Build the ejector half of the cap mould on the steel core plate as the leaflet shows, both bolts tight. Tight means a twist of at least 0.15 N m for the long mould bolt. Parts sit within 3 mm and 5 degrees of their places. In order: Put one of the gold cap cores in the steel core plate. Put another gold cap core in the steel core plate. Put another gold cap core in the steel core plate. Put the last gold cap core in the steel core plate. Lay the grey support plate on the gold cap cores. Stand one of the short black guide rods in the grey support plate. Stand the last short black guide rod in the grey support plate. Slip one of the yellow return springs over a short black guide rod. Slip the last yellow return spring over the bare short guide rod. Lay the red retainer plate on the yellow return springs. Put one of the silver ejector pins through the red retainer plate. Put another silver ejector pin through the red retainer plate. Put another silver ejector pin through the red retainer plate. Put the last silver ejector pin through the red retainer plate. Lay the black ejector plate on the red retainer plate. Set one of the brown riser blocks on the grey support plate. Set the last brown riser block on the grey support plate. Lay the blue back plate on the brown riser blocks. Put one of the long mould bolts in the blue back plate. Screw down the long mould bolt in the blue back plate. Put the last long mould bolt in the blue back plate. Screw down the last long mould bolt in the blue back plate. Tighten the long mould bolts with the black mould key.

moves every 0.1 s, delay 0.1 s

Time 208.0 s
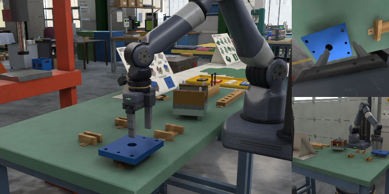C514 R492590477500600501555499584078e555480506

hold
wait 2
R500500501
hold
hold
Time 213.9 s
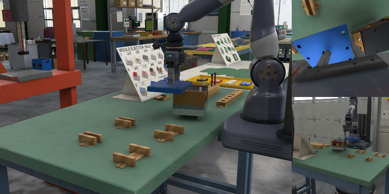C514 R526567553500600500538500593068e593461533

R522489550500497500500
R521491550499497500500
R521493552499496500500
R521497551499496501500
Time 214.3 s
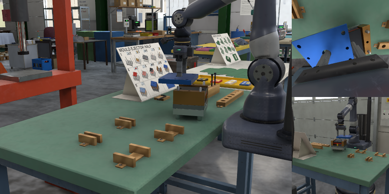C514 R536564575500600500533500594068e597461535

R518502542
R512507529500499500500
R506507515
R503503505499499500500
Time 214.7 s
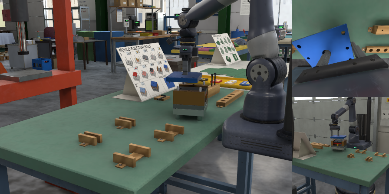C514 R543566591500600501530499595068e595461540

hold
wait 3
R500497499
R499497499
hold
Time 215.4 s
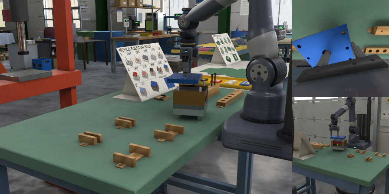C514 R543567591500600501529499596068e594462541

hold
hold
R507498497
R514500496
R517500495
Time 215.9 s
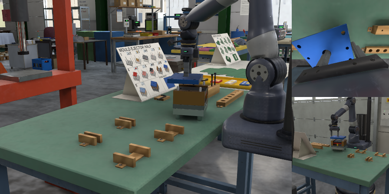C514 R544567591500600501529499596068e595462541

R515500495
R510503497
R504507499
R501509500
